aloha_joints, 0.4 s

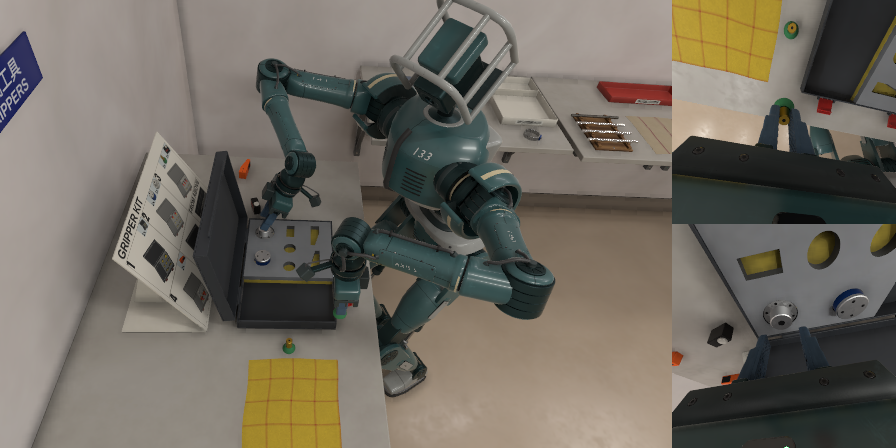R joints 100 32 -106 119 -111 85 111, 446 -118 80, 39 -15 -91, 38 93 1, 40. L joints 122 56 -115 111 107 -86 26, 419 256 163, 0 0 -100, -42 -91 0, 14. Torso joints 319. Base. Camera 762 738 999, -38 -60 -71, -89 45 9
[2.123, 0.977, -2.003, 1.939, 1.863, -1.504, 0.452, 0.13, 1.750, 0.555, -1.848, 2.070, -1.939, 1.478, 1.944, 0.37, 0.319, 0.000, 0.000, 0.000]

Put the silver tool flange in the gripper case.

[2.096, 0.913, -1.985, 1.950, 1.866, -1.475, 0.522, 0.08, 1.751, 0.616, -1.832, 2.089, -1.889, 1.505, 1.996, 0.37, 0.319, 0.000, 0.000, 0.000]
